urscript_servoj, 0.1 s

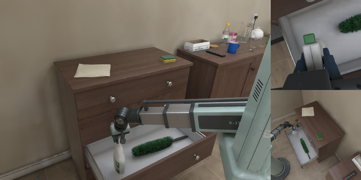R joints -82 74 88 93 -17 -61 53, 201 693 612, 28 20 -94, 58 -82 0, 33. Camera -583 432 1355, 86 19 -47, 23 -97 3
servoj([-1.4326, 1.2973, 0.088, 0.093, -0.2897, -1.0651, 0.9270])
rq_move(166)

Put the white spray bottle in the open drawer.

servoj([-1.4322, 1.2558, 0.092, 0.097, -0.2939, -1.0301, 0.9384])
rq_move(255)
